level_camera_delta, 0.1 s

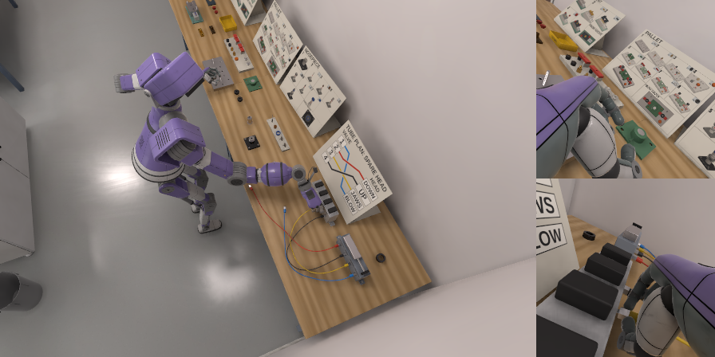R 278 1471 580, 30 93 -19, 35 -29 -89, 2, tips 14 34 106, 18 58 109, 7 45 62, -10 43 55. L -243 1367 1327, 90 44 -8, -10 2 -99, 16, tips 17 -25 106, 17 -69 108, 6 -43 74, -10 -40 66. Base. Camera 1514, 2 89 45, 100 -2 0

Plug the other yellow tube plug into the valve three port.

R503501501500499500498t506511494i503487492m500500500r500500500 L501501501500500500501t500501500i501500500m500500499r500500500 B500500500
